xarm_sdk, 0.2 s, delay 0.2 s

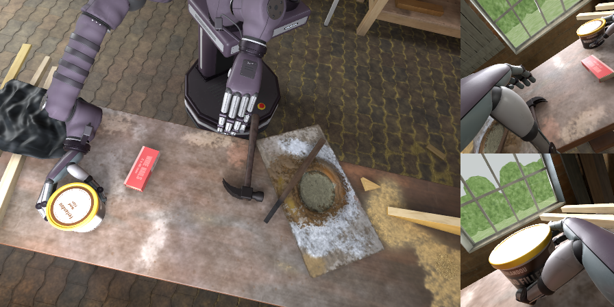R 509 -896 41, 91 -5 -41, 5 -98 21, 100, tips 15 -11 140, 21 105 140, 4 102 140, -13 97 136, -27 96 121. L 514 -460 177, 5 -17 -98, -70 70 -16, 114, tips 15 34 133, 21 -118 136, 4 -118 135, -13 -119 131, -29 -120 112. Camera 821 -729 757, -30 31 -90, 55 83 10
right.set_servo_cartesian([509.4, -896.3, 40.6, 153.1, -62.3, 27.0])
right.set_gripper_position(741)
right.move_thumb(15.3, -11.2, 139.5)
right.move_index(21.0, 105.2, 140.0)
right.move_middle(4.1, 101.6, 140.2)
right.move_ring(-12.9, 96.5, 135.6)
right.move_little(-27.2, 95.7, 121.1)
left.set_servo_cartesian([514.1, -460.4, 177.2, -171.0, -4.7, -135.5])
left.set_gripper_position(850)
left.move_thumb(15.4, 33.9, 132.6)
left.move_index(21.1, -118.1, 135.6)
left.move_middle(4.0, -118.4, 135.2)
left.move_ring(-12.5, -119.4, 130.6)
left.move_little(-29.1, -120.0, 112.0)

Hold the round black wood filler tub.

right.set_servo_cartesian([511.1, -895.2, 40.4, 153.1, -62.3, 27.1])
right.set_gripper_position(607)
right.move_thumb(16.3, 21.8, 141.5)
right.move_index(20.6, 82.3, 141.4)
right.move_middle(3.7, 89.5, 140.2)
right.move_ring(-11.9, 94.7, 135.6)
right.move_little(-27.2, 99.1, 121.0)
left.set_servo_cartesian([514.3, -460.4, 177.1, -171.0, -4.7, -135.5])
left.move_thumb(15.5, 34.2, 132.5)
left.move_index(21.0, -118.0, 135.8)
left.move_middle(4.0, -118.7, 135.2)
left.move_ring(-12.6, -118.8, 130.8)
left.move_little(-28.8, -119.8, 112.1)
